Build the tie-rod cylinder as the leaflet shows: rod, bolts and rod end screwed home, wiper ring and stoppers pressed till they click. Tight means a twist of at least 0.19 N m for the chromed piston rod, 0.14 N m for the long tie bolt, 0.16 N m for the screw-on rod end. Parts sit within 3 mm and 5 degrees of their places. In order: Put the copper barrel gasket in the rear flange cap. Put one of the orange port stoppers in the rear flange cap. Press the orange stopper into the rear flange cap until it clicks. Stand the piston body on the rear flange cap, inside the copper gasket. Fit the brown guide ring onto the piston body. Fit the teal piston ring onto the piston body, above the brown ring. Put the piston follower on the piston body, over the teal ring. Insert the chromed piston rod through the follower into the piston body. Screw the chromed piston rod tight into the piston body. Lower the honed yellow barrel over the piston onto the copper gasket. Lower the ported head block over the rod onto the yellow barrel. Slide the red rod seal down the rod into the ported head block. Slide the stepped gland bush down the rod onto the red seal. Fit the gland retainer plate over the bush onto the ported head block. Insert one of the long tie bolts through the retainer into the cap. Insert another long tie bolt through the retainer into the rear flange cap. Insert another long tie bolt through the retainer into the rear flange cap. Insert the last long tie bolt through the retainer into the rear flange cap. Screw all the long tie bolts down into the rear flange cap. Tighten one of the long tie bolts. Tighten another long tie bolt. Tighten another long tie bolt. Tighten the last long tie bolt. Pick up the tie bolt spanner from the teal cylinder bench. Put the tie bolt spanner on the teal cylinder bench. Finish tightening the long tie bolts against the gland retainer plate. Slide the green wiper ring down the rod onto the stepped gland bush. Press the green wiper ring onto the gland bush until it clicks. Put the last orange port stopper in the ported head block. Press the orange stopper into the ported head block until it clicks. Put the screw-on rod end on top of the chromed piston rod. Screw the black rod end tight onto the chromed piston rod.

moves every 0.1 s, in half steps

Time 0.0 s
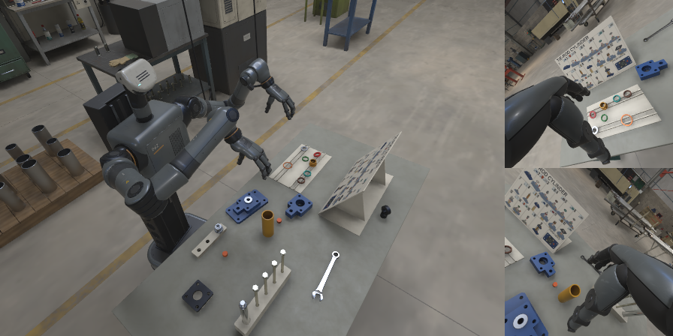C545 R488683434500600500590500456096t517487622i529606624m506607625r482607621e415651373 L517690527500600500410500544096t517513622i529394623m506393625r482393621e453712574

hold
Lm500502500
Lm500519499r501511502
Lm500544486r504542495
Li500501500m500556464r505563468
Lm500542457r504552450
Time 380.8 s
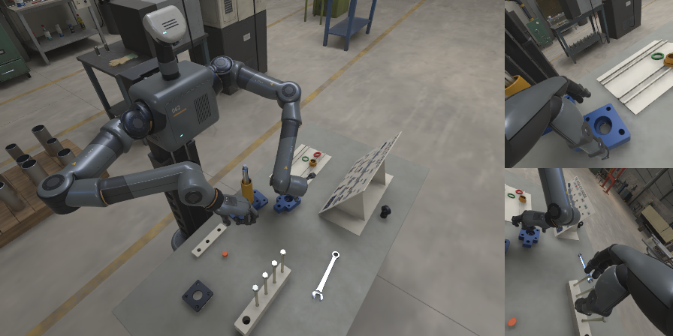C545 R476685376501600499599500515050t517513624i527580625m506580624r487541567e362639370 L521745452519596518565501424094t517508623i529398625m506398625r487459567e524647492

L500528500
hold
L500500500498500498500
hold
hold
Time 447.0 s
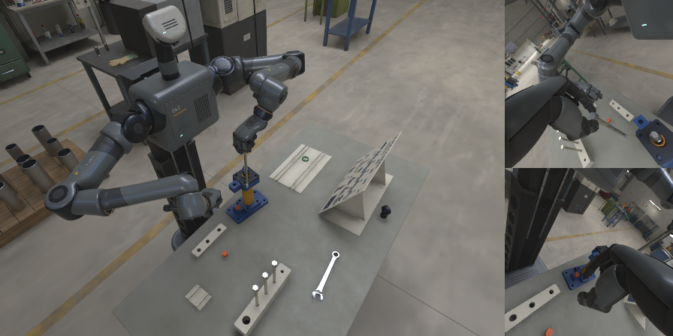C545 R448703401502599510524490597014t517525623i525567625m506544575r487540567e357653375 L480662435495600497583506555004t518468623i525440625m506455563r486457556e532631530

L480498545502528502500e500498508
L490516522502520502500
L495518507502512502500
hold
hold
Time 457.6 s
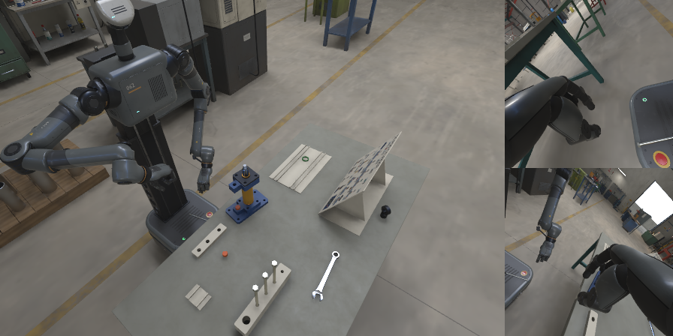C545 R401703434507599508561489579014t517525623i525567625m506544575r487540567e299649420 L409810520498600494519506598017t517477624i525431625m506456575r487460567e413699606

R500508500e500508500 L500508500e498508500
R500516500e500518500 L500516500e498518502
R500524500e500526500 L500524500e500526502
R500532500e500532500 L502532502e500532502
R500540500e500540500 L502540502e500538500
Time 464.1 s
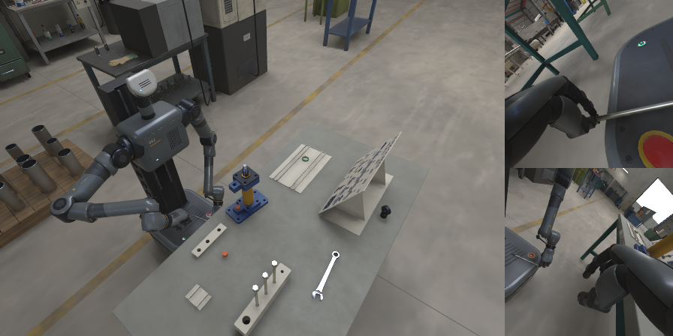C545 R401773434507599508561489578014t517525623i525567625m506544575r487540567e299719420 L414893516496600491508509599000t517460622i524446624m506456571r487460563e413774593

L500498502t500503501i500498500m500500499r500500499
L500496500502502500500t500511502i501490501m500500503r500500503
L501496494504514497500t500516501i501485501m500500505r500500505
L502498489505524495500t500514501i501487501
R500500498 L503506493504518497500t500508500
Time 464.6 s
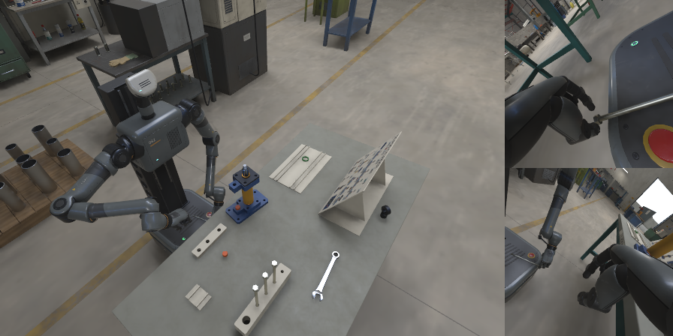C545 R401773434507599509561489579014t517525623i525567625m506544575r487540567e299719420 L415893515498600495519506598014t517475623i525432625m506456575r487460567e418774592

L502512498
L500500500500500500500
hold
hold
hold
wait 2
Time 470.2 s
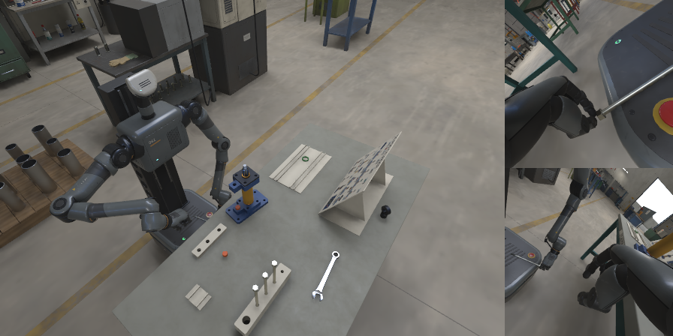C545 R401773434507599509561489578014t517525623i525567625m506544575r487540567e299719420 L417896513496600495542506591000t517461622i524448623m506456567r487458560e435771576

Lt500499501i500499502
Lt500498501i500501501
Lt500496500i500504500
Lt500498499i500503499e491504506
Lt500494498i499507497m500500497r500500498e483506509
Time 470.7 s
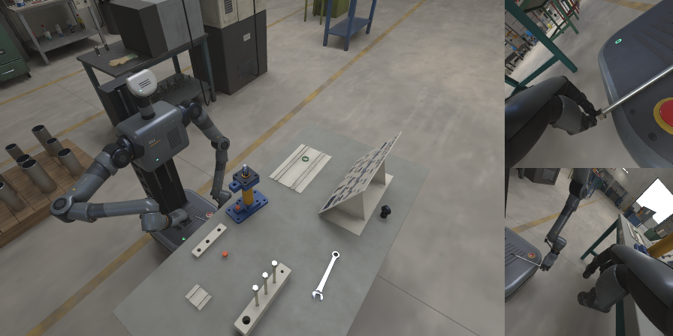C545 R401773434507599509561489578014t517525623i525567625m506544575r487540567e299719420 L417896513496600496542506591000t517460623i524448625m506456575r487460567e434771576

Lt501493498i500507497r500500497e482506510
Lm500500497r500500497e483506507
L498500500m500500497r500500497e483506507
Lm500500497r500500497e483506507
Lt501495498m500500497e483506505
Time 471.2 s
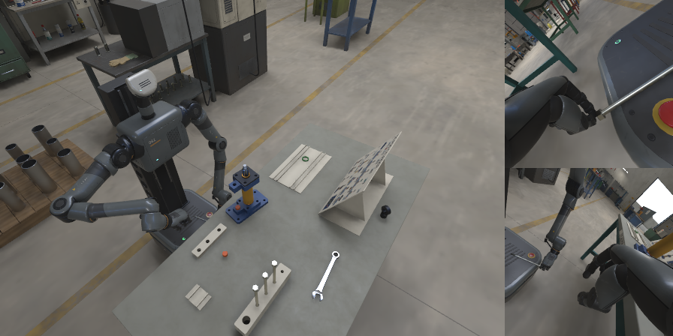C545 R401773434507599509561489578014t517525623i525567625m506544575r487540567e299719420 L417896513496600495542506591000t516458623i524449624m506456570r487460562e429773578

L500500500506496499500t501499499i500502499m500500499r500500499
L500500500516492497500t501508500i501493500m500500503r500500503
L499500496523490493500t501515501i502485501m500500505r500500505
L499502494529488492500t500515501i501484501m500500505r500500505
L498502492533486492500
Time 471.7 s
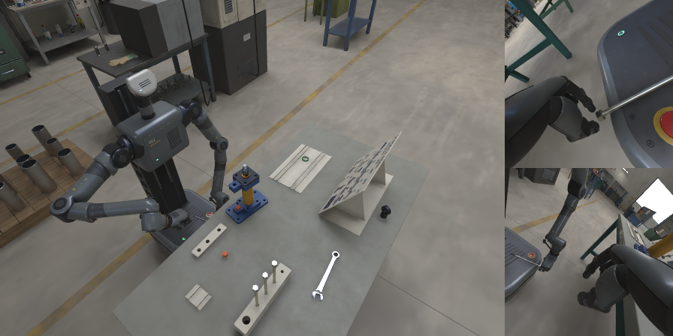C545 R401773434507599508561489579014t517525623i525567625m506544575r487540567e299719420 L417897513500599512535489593008t517471624i525436625m506456573r487460566e432772576

L500502492535484491500
L501502494533484492500m500500501e532484435
L499500494533484494500
L501502496533484492500
L499502496535486491500
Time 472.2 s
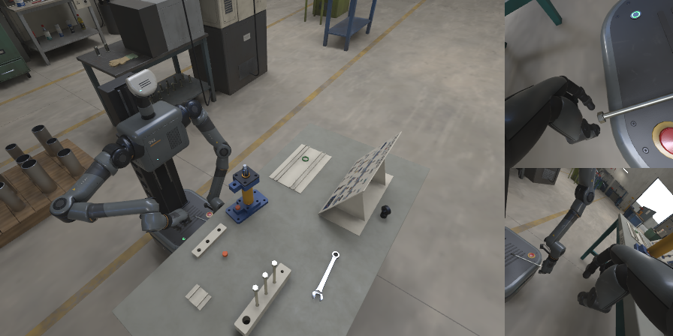C545 R401773434507599508561489578014t517525623i525567625m506544575r487540567e299719420 L417897513503589545517455588015t516475624i525432625m506456575r487460567e438769559

L497502496531488494500
L495502497526490495500
L490500502518492497500
L485500505e486508503
L489500504e490508512
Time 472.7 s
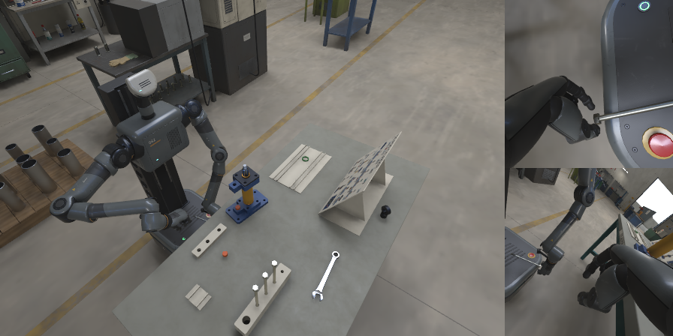C545 R401773434507599508561489579014t517525623i525567625m506544575r487540567e299719420 L415897514501580560510440580015t516476624i525432625m506456575r487460567e434769550

L494500503e495504507
hold
hold
Lt501498500i500503500
Li500506500
Li499506500
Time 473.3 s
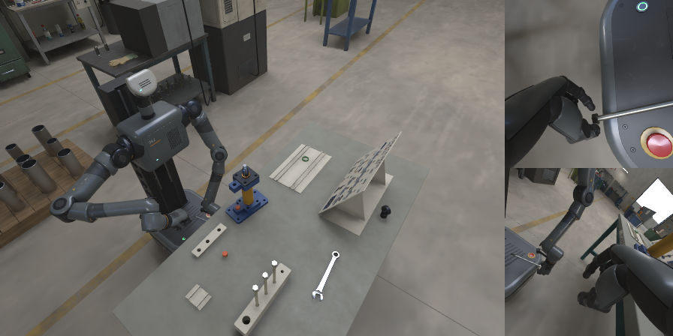C545 R401773434507599509561489578014t517525623i525567625m506544575r487540567e299719420 L414897514501580560510441580014t517475624i525434625m506456575r487460567e434769551

L498500500i499506500
Li499506500
Li499507500
Li499507499
Li499507499
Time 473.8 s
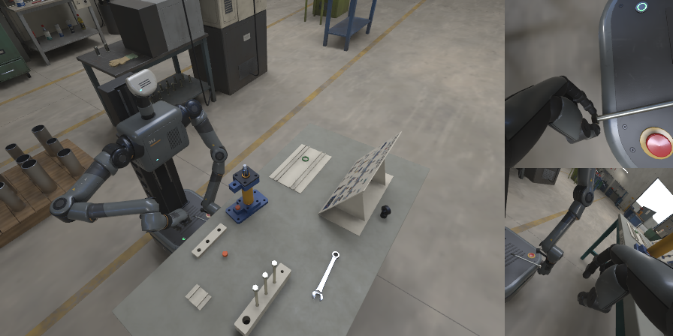C545 R401773434507599509561489578014t517525623i525567625m506544575r487540567e299719420 L414897514501580560510441580009t517475624i524443626m506456575r487460567e434769551

Lt501493499i500505498
Lt501488498i499508497m500500497r500500498
Lt501484496i499512495r500500497
Lm500500497
Lt502485496i499512495m500500497r500500497
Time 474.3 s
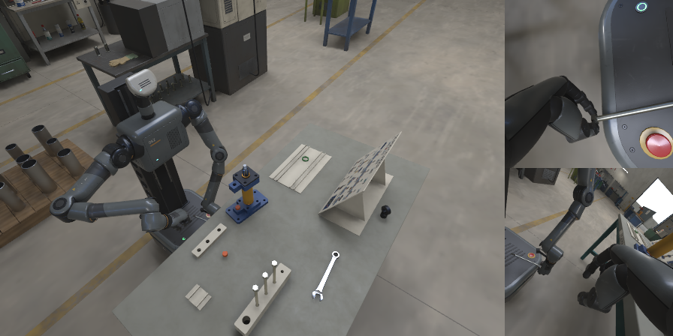C545 R401773434507599509561489578014t517525623i525567625m506544575r487540567e299719420 L414897514501580560510441580005t516473624i524445625m506456572r487460564e434769551

Lm500500497r500500497
Li499513495m500500497r500500497
hold
Lm500500497r500500497
hold
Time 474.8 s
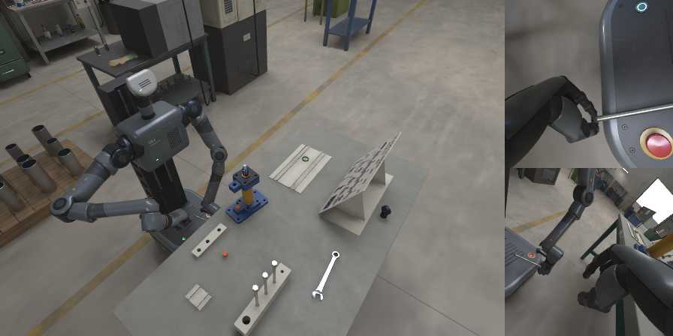C545 R401773434507599509561489578014t517525623i525567625m506544575r487540567e299719420 L414897514501580559510441580005t515472624i524445625m506456569r487460561e434769551

hold
L506494499494500503500m500500497r500499498
L510488498487500507500
L514480499480500510500
L512474500474502515500t504486497m500499499r500499499
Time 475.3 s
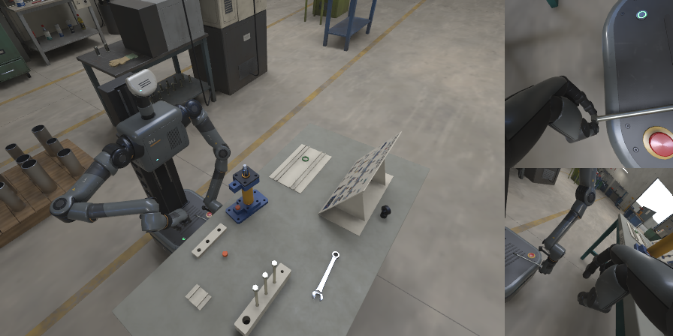C545 R401773434507599509561489578014t517525623i525567625m506544575r487540567e299719420 L416895513498585552512449585005t515472624i524445625m506456564r487459557e439768556

L511472502470502516500
L508472500469500518500
L509472502469500518500
L511472502469500518500
L509472502469500518500
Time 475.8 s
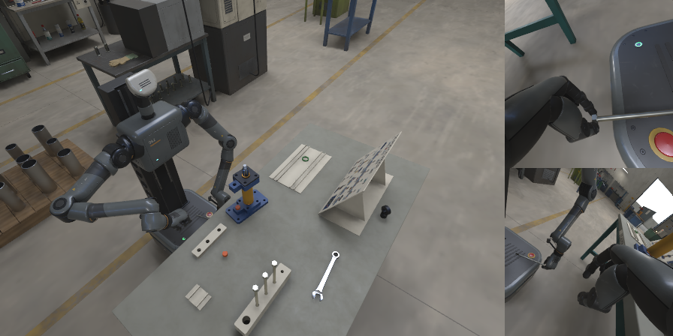C545 R401773434507599509561489578014t517525623i525567625m506544575r487540567e299719420 L418887512484595526519477596006t516472624i524445625m506455564r487458557e446764573

L509474502470500516500
L507478503474500513500
L504484501482502510500
L502492502491500506500
L502498500
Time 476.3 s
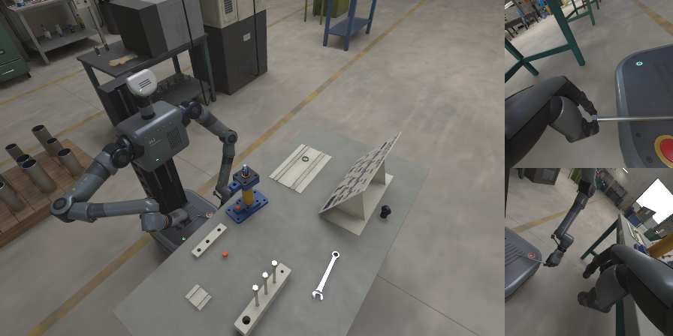C545 R401773434507599509561489578014t517525623i525567625m506544575r487540567e299719420 L419882512474596506521499598005t516472624i524445625m506455564r487458557e446763581

hold
hold
hold
R500496500 L500496500
R500488500e500488500 L500486500e500488500
R500478500e500476500 L500478500e500478498
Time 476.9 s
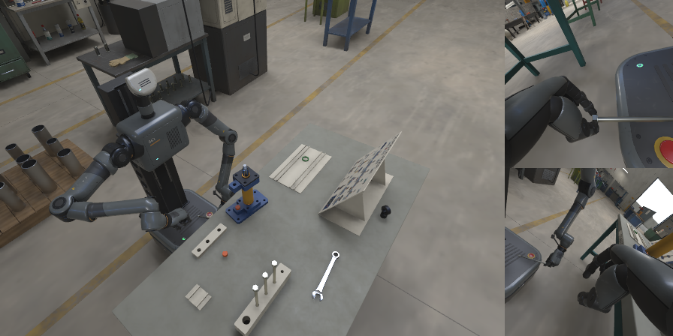C545 R401771434507599509561489579014t517525623i525567625m506544575r487540567e299718420 L419880512474596506520499598005t516472624i524445625m506455564r487458557e446762581

R500470500e500468500 L500470500e499470496
R500464500e500464500 L500462500e500464498
R500454500e500458500 L502454500e502456502
R500448500e498454500 L500450500e505454505
R498452502e500456500 L500450500e505454503
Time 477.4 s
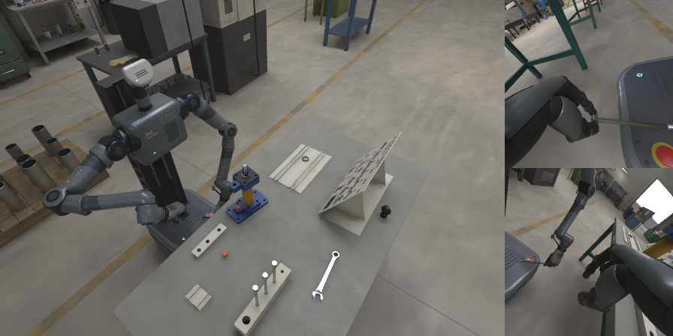C545 R401759434507599508561489578014t517525623i525567625m506544575r487540567e299707420 L419869512474596506520499598005t516472624i524445625m506455564r487458557e447751582

R500456500e500456500 L500454500e502456500
R500456500e500456500 L500454500e502456500
R500456500e500456500 L498456500e502456500
R500456500e500458500 L500456500e502458500
R500460500e500460500 L500460500e500460498
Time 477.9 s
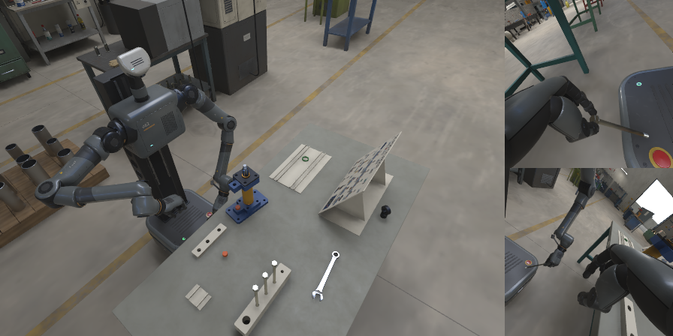C545 R401748434507599509561489579014t517525623i525567625m506544575r487540567e299695420 L419857512474596506520499598005t516472624i524445625m506455564r487458557e447739582

R500460500e500460500 L500460500e500460498
R500460500e500460500 L498460500e500460498
R500456500e500458500 L500456500e502458500
R500458500e500458500 L500458500e502458500
R500462500e500460500 L500460500e500460498
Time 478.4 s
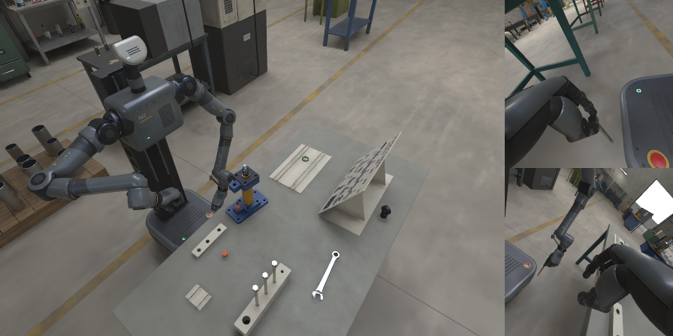C545 R401737434507599508561489578014t517525623i525567625m506544575r487540567e299684420 L419846512474596506520499598005t516472624i524445625m506455564r487458557e447728582

R500460500e500460500 L500458500e500458498
R498456500e500458500 L500456500e502456500
R498458500e500458500 L500458500e500458498
R500458500e500456500 L500456500e500458500
R500458500e500456500 L500456500e500458500
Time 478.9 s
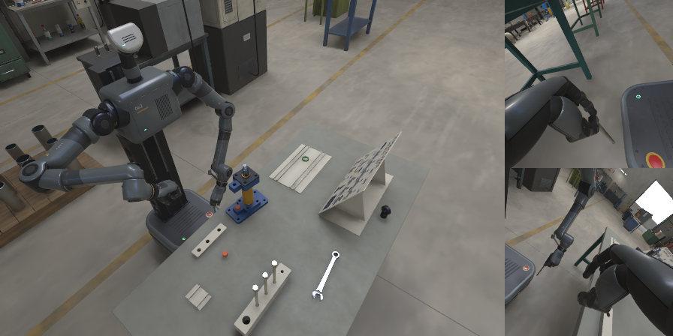C545 R401724434507599508561489579014t517525623i525567625m506544575r487540567e299672420 L419833512474596506520499598005t516472624i524445625m506455564r487458557e447716582

R500458500e500458500 L500458500e500458498
R500458502e500458500 L500458500e500458498
R500458500e500458500 L500456500e502458500
R500456500e500458500 L500456500e502458502
R500458500e500458500 L500458500e502458500
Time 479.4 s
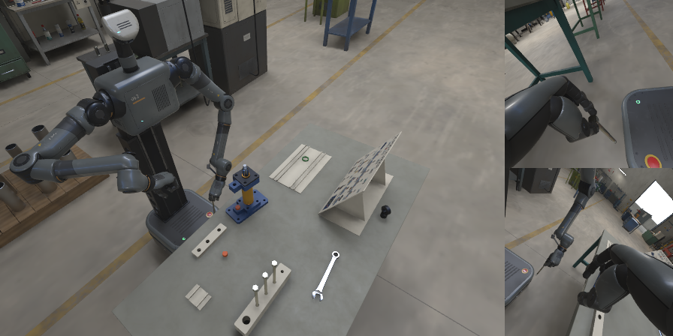C545 R401713434507599508561489578014t517525623i525567625m506544575r487540567e299661420 L419822512474596506520499598005t516472624i524445625m506455564r487458557e447705582

R500460500e500460500 L500460500t505487497r500499500e500460498
R500462500e500460500 L500460500e497460496
R500468500e500462500 L500466500e495462493
R500476500e500470500 L498476500e495470493
R500484500e500482500 L500484500e497484496
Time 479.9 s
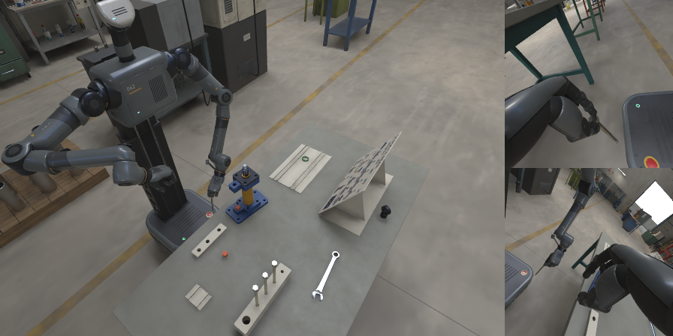C545 R401704434507599508561489579014t517525623i525567625m506544575r487540567e299650420 L419814512474596506520499598006t517472624i524445625m506455564r486457557e446695581

hold
hold
hold
hold
L500496498t503486496
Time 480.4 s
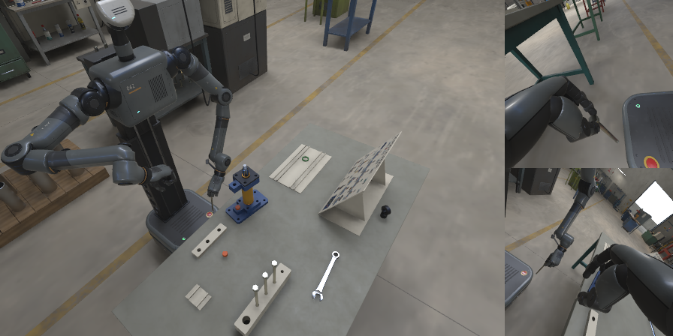C545 R401704434507599509561489578014t517525623i525567625m506544575r487540567e299650420 L419813512474596506520499598006t517472624i524445625m506455564r486457557e446694581

L504492489500498500500
L512482467500494500500
R500498500 L520466443498488498500
L526448422498484498500
L528432413500484498500e513488495
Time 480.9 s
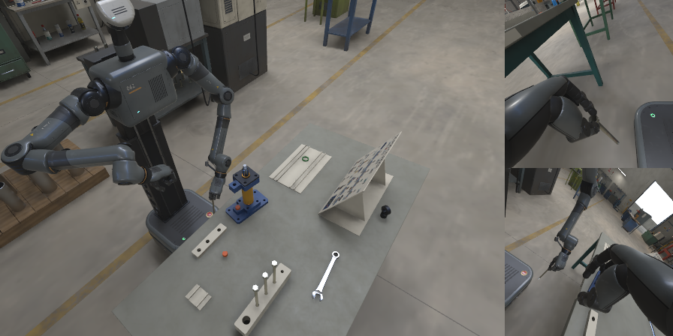C545 R401704434507599508561489579014t517525623i525567625m506544575r487540567e299650420 L425804498475597503510500599005t517472624i524445625m506455564r486457557e448693579

L526420413500486498500e507492505
L519406419500492498500e500498512
L517386421499496496500e496502513
L510362425499504496500e498500513
L504342436499514494500e505494507
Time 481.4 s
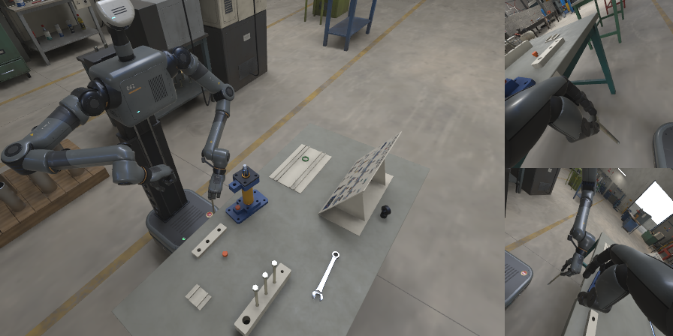C545 R401704434507599509561489578014t517525623i525567625m506544575r487540567e299650420 L429773476477597501508501600005t517472624i524445625m506455564r486457557e449692581

L495326452499524496500e515488501
L487318474497532496500e520482498
L481320498498540498500e524480495
L479328518500548498500e523480491
L478344535500550498500t502487497e520482490
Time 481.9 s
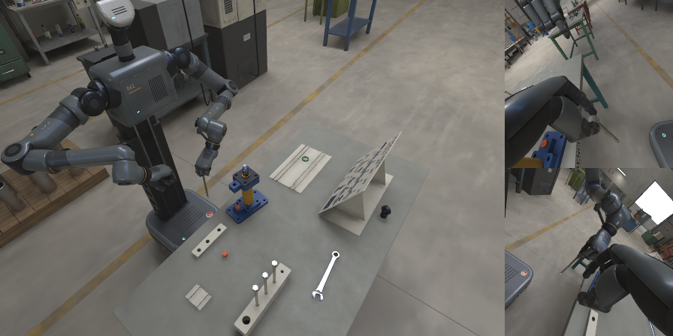C545 R401704434507599509561489578014t517525623i525567625m506544575r487540567e299650420 L426730474482598505538502593005t517472624i524445625m506455564r486457557e454687582

L480366543500548498500e517484491
L483392548500544500500e513488491
L488416545500538500500e509492492
L491440536500528500500e507496493
L495462525502520502500e505496493
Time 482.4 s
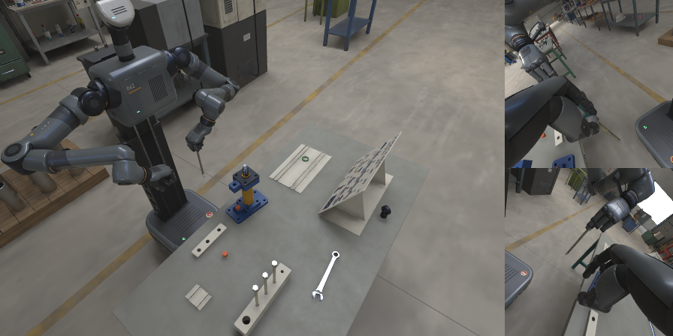C545 R401704434507599509561489578014t517525623i525567625m506544575r487540567e299649420 L423702486488599509570502571005t516472624i524445625m506455564r486457557e456685581

L498482513502510502500e503498495
L498494502
hold
hold
hold
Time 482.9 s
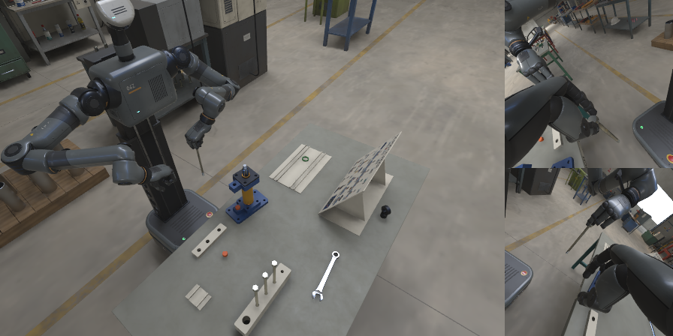C545 R401704434507599509561489578014t517525623i525567625m506544575r487540567e299649420 L422701487487599510572502569005t516472624i524445625m506455564r486457557e457684580

L497476496500504500500
L495450493500510500500
L494428489500514502500
L493414485498514502500
L491404485498516500500
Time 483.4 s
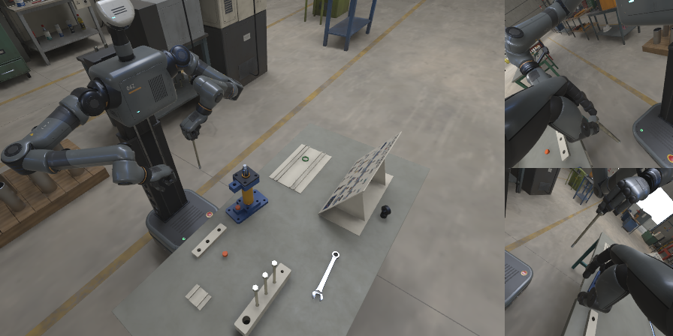C545 R401704434507599508561489578014t517525623i525567625m506544575r487540567e299649420 L421686485488599510578503563005t516472624i524445625m506455564r486457557e462680571

L491404487500518500500
L491406487500518500500
L491410487498516502500
L494426489498512502500
L497448493500510500500e512466465
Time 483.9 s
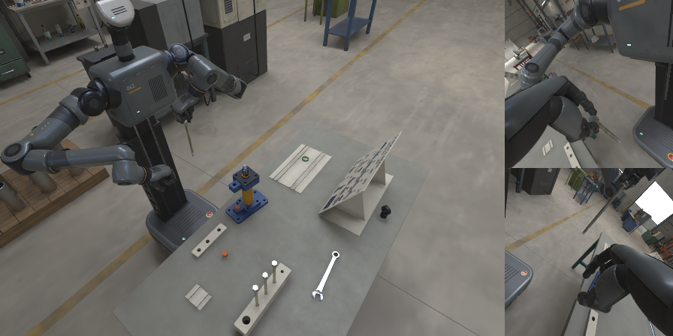C545 R401704433507599508561489578014t517525623i525567625m506544575r487540567e299649420 L419661481489599511587504549005t516472624i524445625m506455564r486457557e468669554

L497472496e511474486
hold
hold
hold
B503500500
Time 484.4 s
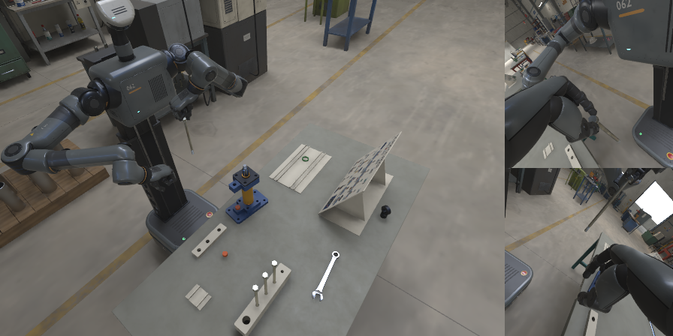C545 R401704434507599508561489579014t517525623i525567625m506544575r487540567e299649420 L419659481490599511588504548005t516472624i524445625m506455564r486457557e469666552

B511500500
B522500500
B534500500
L511502492500500502500 B544500499
B553500499
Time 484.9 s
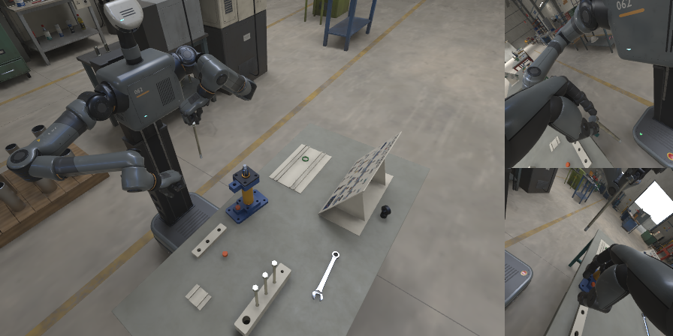C545 R414703423507599508561489578014t517525623i525567625m506544575r487540567e310649411 L432659471490599511588504548005t516472624i524445625m506455564r486457557e480666544

R504502497 B559500499
B563500500
B564500499
Lt504486497 B563500499
B560500499
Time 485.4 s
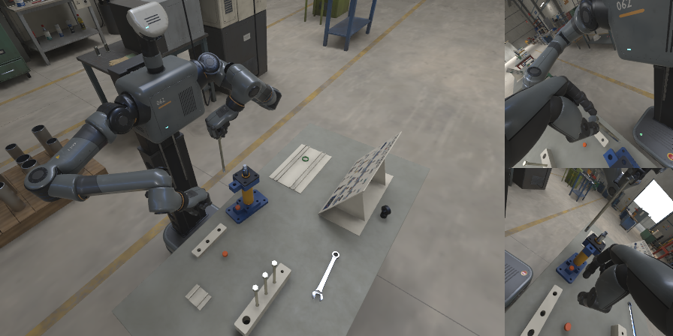C545 R441704401507599509561489578014t517525623i525567625m506544575r487540567e336649390 L459659449489599511588504548005t516472624i524445625m506455564r486457557e506666522

B554500500
B547500500
B537500500
B527500500
B515500500
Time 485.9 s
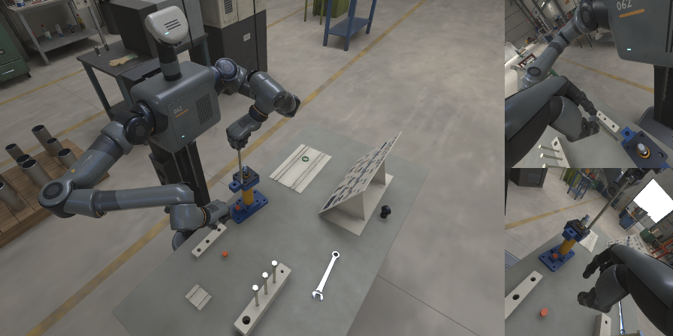C545 R457704388506599509561489578014t517525623i525567625m506544575r487540567e354649376 L476659435489599511588504548005t516472624i524445625m506455564r486457557e524666507

hold
hold
hold
hold
hold
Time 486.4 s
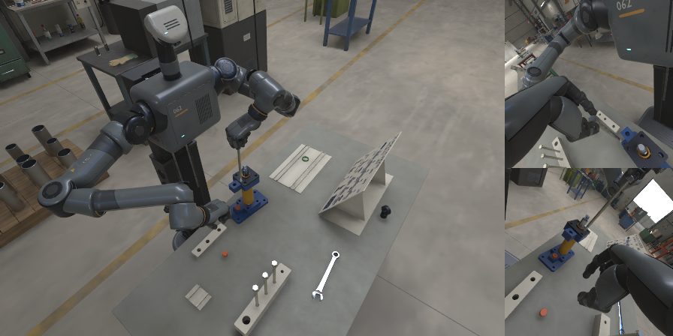C545 R457703388507599508561489578014t517525623i525567625m506544575r487540567e355649375 L475659436490599511588504548005t516472624i524445625m506455564r486457557e525666506

hold
hold
hold
L500504510
L503510518500500498500
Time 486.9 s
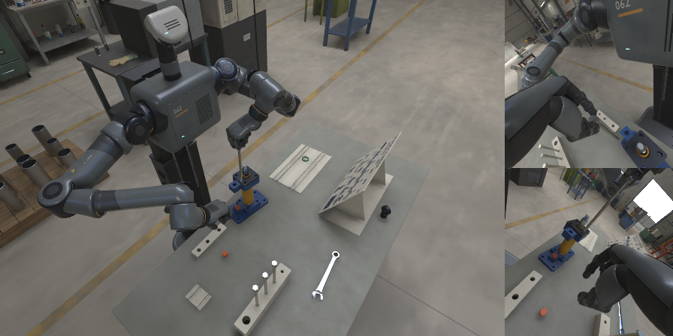C545 R457704388507599508561489578014t517525623i525567625m506544575r487540567e355649375 L475660437490599511588504548005t516472624i524445625m506455564r486457557e525666507

L507514523
L507514525
L505512524502500498500
L501510518
L500506510
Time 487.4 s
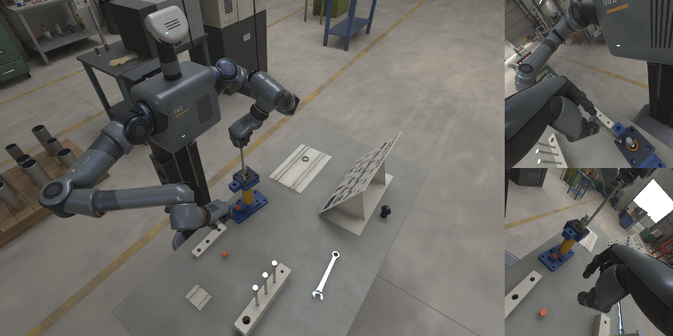C545 R457704388507599508561489578014t517525623i525567625m506544575r487540567e355649375 L477663442491599511588502548005t516472624i524445625m506455564r486457557e525669514

L500504502
L502506500
L500508500
L498506500
hold
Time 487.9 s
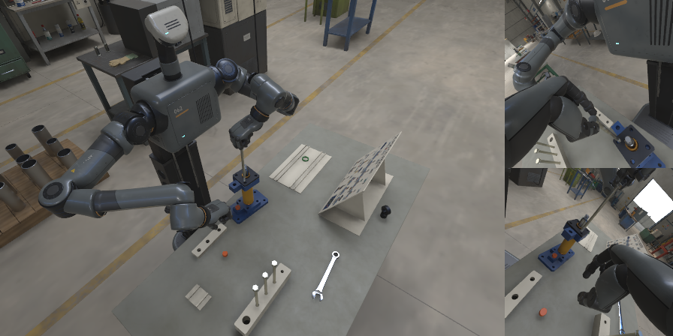C545 R457704388507599509561489578014t517525623i525567625m506544575r487540567e355649375 L477665442491599512588502548005t516472624i524445625m506455564r486457557e525669515

L500502500
hold
hold
hold
L500498500498500500500
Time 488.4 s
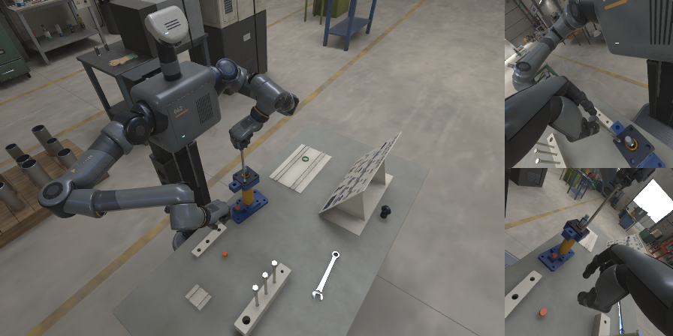C545 R457704388507599509561489578014t517525623i525567625m506544575r487540567e355649375 L477665442491599511588502548005t516472624i524445625m506455564r486457557e525670515

hold
L500498500498500498500
L500500500498500498500
hold
hold
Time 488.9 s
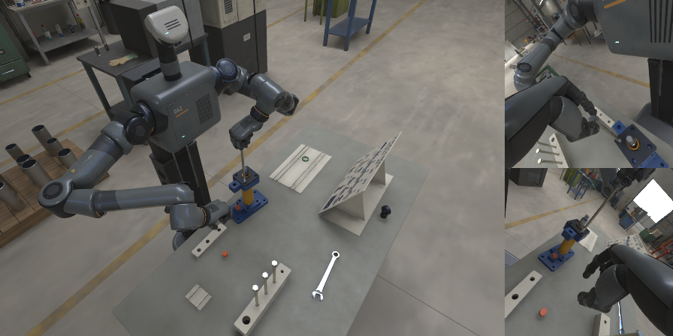C545 R457704388507599508561489578014t517525623i525567625m506544575r487540567e355649375 L477665442492599510588503548005t516472624i524445625m506455564r486457557e525670515

hold
L500498500
L502498498
L502500498
L500502498
L500504498
